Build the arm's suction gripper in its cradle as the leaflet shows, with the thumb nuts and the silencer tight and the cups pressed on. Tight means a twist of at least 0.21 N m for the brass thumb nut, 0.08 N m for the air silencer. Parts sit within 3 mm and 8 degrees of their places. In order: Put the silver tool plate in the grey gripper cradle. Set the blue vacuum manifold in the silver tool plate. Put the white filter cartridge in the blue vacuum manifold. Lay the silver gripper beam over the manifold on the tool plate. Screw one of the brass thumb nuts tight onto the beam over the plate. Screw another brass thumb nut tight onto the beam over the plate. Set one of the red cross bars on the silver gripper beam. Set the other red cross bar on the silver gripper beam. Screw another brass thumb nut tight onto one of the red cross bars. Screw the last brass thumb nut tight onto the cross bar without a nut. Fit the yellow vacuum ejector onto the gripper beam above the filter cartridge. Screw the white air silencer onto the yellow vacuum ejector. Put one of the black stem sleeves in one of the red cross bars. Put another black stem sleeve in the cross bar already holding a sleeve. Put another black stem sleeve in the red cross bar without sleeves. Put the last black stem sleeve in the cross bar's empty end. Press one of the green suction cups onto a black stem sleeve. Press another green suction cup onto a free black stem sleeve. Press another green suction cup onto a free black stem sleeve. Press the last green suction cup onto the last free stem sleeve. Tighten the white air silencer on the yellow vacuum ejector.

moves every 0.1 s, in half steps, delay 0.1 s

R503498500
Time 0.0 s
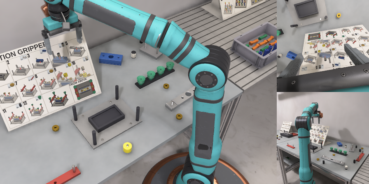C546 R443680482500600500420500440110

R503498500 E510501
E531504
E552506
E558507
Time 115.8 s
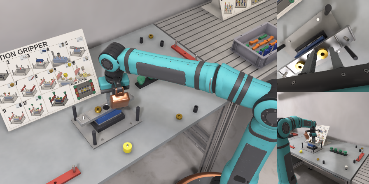C546 R488735465500600500589500546035

R503498499500426500500
hold
hold
hold
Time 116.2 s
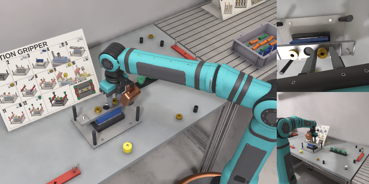C546 R488735465500600500569500572035

hold
R501496499500500500481
hold
hold
hold
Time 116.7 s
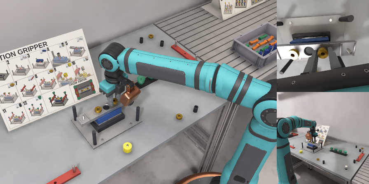C546 R488735465500600500569500572027

R503498500500508500500
R503498500500546500500
R503498500500590500500
R503498500500624500500
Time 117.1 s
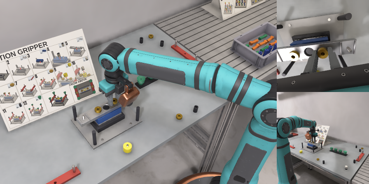C546 R488735465500600500583500557027

R503498499500640500500
R502498501500644500500
R504498501500646500500
R504498500500644500500
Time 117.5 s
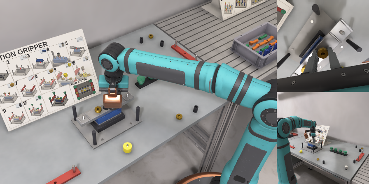C546 R488735465500600500598500479027

R504498501500644500500
R503498501500644500500
R503498500500646500500
R503498500500646500500
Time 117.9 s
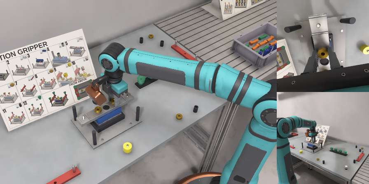C546 R488735465500600500551500414027

R504498500500646500500
R504498501500644500500
R504498500500644500500
R504498500500644500500
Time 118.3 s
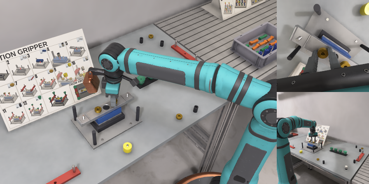C546 R488735465500600500480500402027

R504498499500644500500
R504498500500644500500
R503498500500644500500
R503498500500644500500
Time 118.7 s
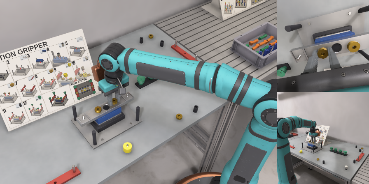C546 R488735465500600500409500458027

R503498499500644500500
R504498501500644500500
R504498500500644500500
R504498499500644500500
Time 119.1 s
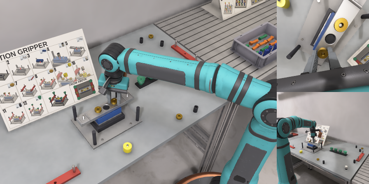C546 R488735465500600500404500529027

R503498501500644500500
R503498501500644500500
R503498500500644500500
R503498499500644500500
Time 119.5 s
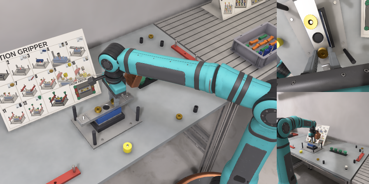C546 R488735465500600500466500594027

R502498501500636500500
R502498500500598500500
R502498500500554500500
hold
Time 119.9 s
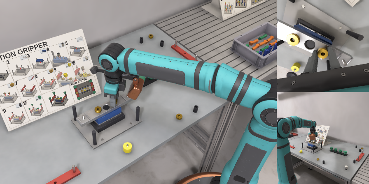C546 R488735465500600500525500597027

hold
hold
hold
R503498501500500500510
R503498501500500500507
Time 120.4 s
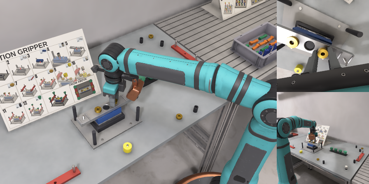C546 R488735465501600500530500595027

hold
hold
R503496497500476500500
R503496497500434500500
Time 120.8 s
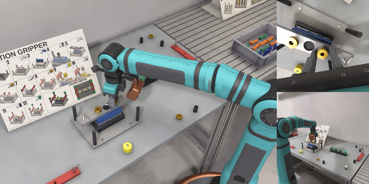C546 R488735465501600500529500596034

R502498499501396502500
R502498500500374502500
R502498500500368500500
R502498498502366500500
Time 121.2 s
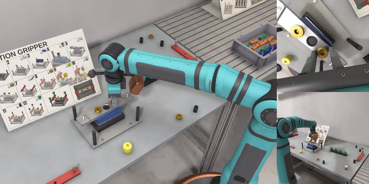C546 R488735465500600500473500596034

R503498499502364501500
R503498499502364501500
R501496499500364500500
R502498499500366500500
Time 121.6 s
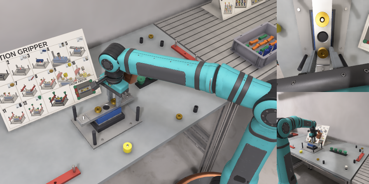C546 R488735465500600500418500558034

R502498499500366500500
R502498500500366502500
R502496500500364502500
R502498498500364500500
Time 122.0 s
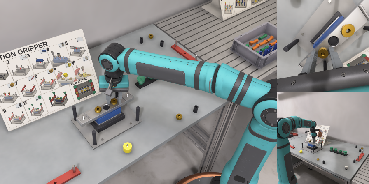C546 R488735465500600500403500474034

R503498499500364500500
R503498499500364500500
R503498500500366500500
R502496499500366500500
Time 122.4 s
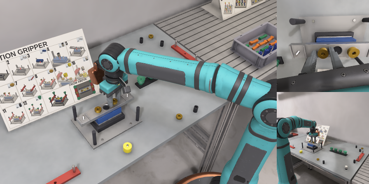C546 R488735465500600500450500413034

R502498499500366500500
R502498500500364502500
R502498500500364502500
R502496498500364500500
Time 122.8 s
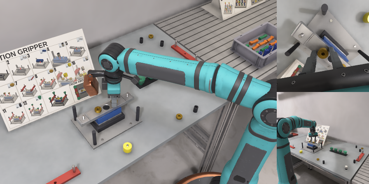C546 R488735465500600500525500403034

R503498499500366500500
R503498499498366499500
R503498500499364499500
R503498500500364500500
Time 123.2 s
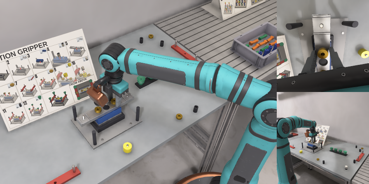C546 R488735465500600500586500449034

R502498499500364500500
R502498500500366500500
R502496500500366500500
R502498500500366500500
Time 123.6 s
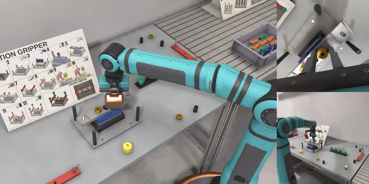C546 R488735465500600500599500515034

R503498499500388500500
R501498498500428500500
hold
hold
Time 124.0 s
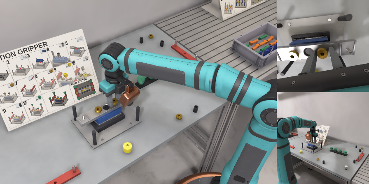C546 R488735465500600500569500572034

hold
hold
R503498500500502500481
hold
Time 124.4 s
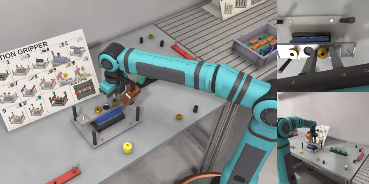C546 R488735465500600500566500575032

hold
hold
R503498500500506500500
R503498500500542500500
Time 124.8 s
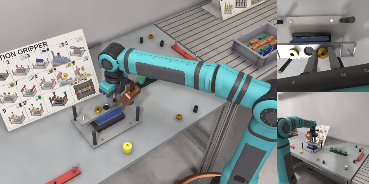C546 R488735465500600499567500575027

R503498500500584500500
R503498500500618500500
R503498500500632500500
R503498499500636500500
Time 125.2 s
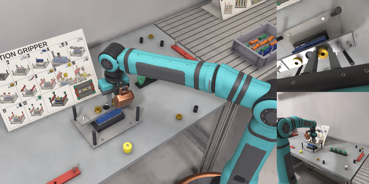C546 R488735465500600499596500528027

R504498499500636500500
R504498500500636500500
R504498500500636500500
R504498499500636500500
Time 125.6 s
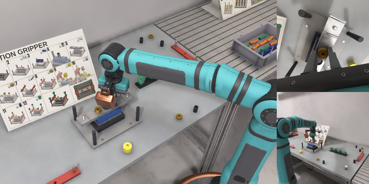C546 R488735465500600500592500461027

R503498501500634500500
R503498500500634500500
R503498500500634500500
R503498499500636500500
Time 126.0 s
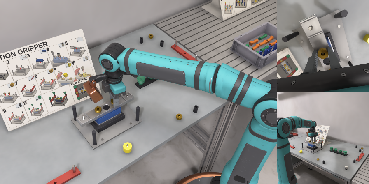C546 R488735465500600500538500407027

R502498501500636500500
R502498500500636500500
R502498500500636500500
R502498499500636500500
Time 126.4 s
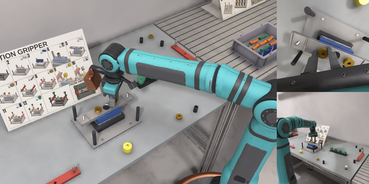C546 R488735465500600500461500408027

R503498501498636501500
R503498500498634501500
R503498500499634502500
R503498499500634500500
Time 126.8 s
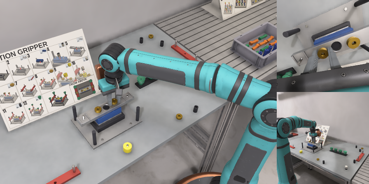C546 R488735465500600500408500462027

R504498501500636500500
R504498500500636500500
R504498500500636500500
R504498501500636500500
